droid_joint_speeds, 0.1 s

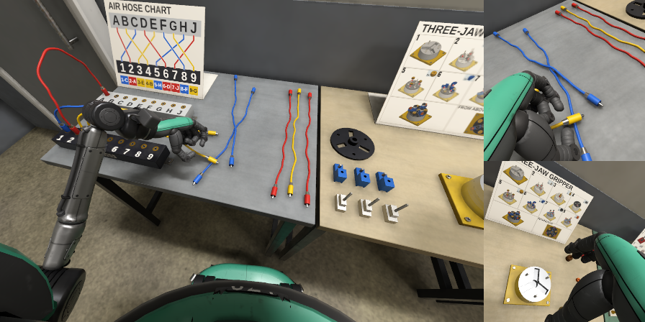R joints 71 124 -26 114 -78 88 -148, 297 -501 422, 1 0 -100, 86 -51 1, 96, tips 15 -12 123, 21 106 124, 4 106 125, -13 107 122, -28 104 102. L joints 10 26 1 125 55 -87 9, 423 151 80, -17 -39 -91, -92 40 0, 13, tips 17 -27 106, 17 -67 108, 6 -43 74, -10 -41 66, -22 -40 59. Torso joints 251. Base. Head 5 48. Camera 127 6 473, 57 6 -82, 8 -100 -1

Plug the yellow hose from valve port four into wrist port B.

[0.00, 0.00, 0.00, 0.00, 0.00, 0.00, 0.00, 0.00, 0.000, 0.000, 0.000, 0.000, 0.000, 0.000, 0.000, 0.000, 0.000, 0.000, 0.000, 0.000, 0.000, 0.000, 0.000, -0.09, -0.05, -0.03, -0.05, -0.04, 0.14, -0.01, 0.86, 0.000, 0.000, 0.000, 0.000, 0.000, 0.000, 0.000, 0.000, 0.000, 0.000, 0.000, 0.000, 0.000, 0.000, 0.000, 0.000, 0.000, 0.000, 0.00, 0.00, 0.00]
